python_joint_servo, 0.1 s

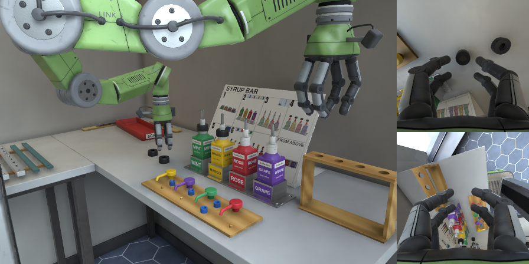R joints 20 -16 89 44 111 158 -83, 472 -339 1100, 0 0 -100, -100 10 0, 32, tips 18 -24 146, 18 24 146, -18 24 146, -18 -24 147. L joints 17 -5 24 80 137 123 10, 444 311 872, 0 0 -100, 34 94 0, 46, tips 18 31 146, 18 -31 146, -18 -31 146, -18 31 146. Torso joints 839. Base. Camera -41 -700 1220, 51 82 -27, 84 -54 -3
right.servo_j([0.349, -0.280, 1.546, 0.770, 1.944, 2.754, -1.449])
right.gripper.move(0.032)
right.move_thumb(0.018, -0.024, 0.146)
right.move_index(0.018, 0.024, 0.146)
right.move_middle(-0.018, 0.024, 0.146)
right.move_ring(-0.018, -0.024, 0.147)
left.servo_j([0.305, -0.095, 0.424, 1.402, 2.397, 2.149, 0.176])
left.gripper.move(0.046)
left.move_thumb(0.018, 0.031, 0.146)
left.move_index(0.018, -0.031, 0.146)
left.move_middle(-0.018, -0.031, 0.146)
left.move_ring(-0.018, 0.031, 0.146)
torso.move(0.839)
base.move(0.000, 0.000, 0.000)

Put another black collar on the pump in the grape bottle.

right.move_index(0.018, 0.025, 0.146)
right.move_middle(-0.018, 0.023, 0.146)
left.servo_j([0.307, -0.090, 0.403, 1.395, 2.419, 2.109, 0.211])
left.move_thumb(0.019, 0.031, 0.146)
